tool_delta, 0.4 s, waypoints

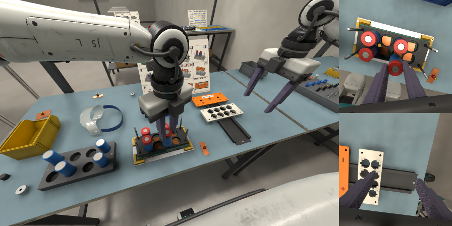R 339 276 340, 0 100 0, 28 0 -96, 92. L -6 314 217, 0 100 0, 78 0 62, 31. Base. Camera 426, 0 71 70, 100 0 0

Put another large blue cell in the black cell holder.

L508505509500500499490 B500500500
